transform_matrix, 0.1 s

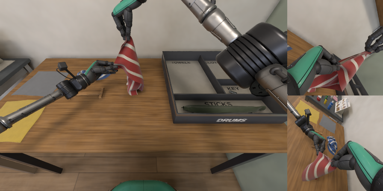R 599 70 355, 6 -2 -100, 33 94 0, 0, tips 13 39 126, 17 52 126, 2 49 127, -12 47 122, -28 49 109. L 588 136 228, 18 -98 -1, -98 -17 -9, 0, tips 15 -41 126, 23 -50 126, 4 -49 127, -13 -46 122, -28 -49 109. Base. Head 0 43. Camera 119 0 537, 67 0 -74, 0 -100 0
right matrix: -0.942 0.331 0.065 0.599 0.330 0.944 -0.019 0.070 -0.068 0.003 -0.998 0.355; gripper: 0.000; thumb: 0.013 0.039 0.126; index: 0.017 0.052 0.126; middle: 0.002 0.049 0.127; ring: -0.012 0.047 0.122; little: -0.028 0.049 0.109
left matrix: -0.090 -0.980 0.175 0.588 -0.025 -0.174 -0.984 0.136 0.996 -0.093 -0.009 0.228; gripper: 0.000; thumb: 0.015 -0.041 0.126; index: 0.023 -0.050 0.126; middle: 0.004 -0.049 0.127; ring: -0.013 -0.046 0.122; little: -0.028 -0.049 0.109
base: 0.000 0.000 0.000
head: -0.001 0.749

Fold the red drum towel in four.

right matrix: -0.940 0.337 0.052 0.597 0.337 0.941 -0.020 0.068 -0.056 -0.002 -0.998 0.353; thumb: 0.017 0.068 0.115; index: 0.019 0.036 0.120; middle: 0.004 0.040 0.122
left matrix: -0.144 -0.948 0.285 0.587 -0.068 -0.278 -0.958 0.152 0.987 -0.157 -0.024 0.236; thumb: 0.018 -0.068 0.115; index: 0.020 -0.036 0.120; middle: 0.005 -0.041 0.123; ring: -0.013 -0.047 0.122
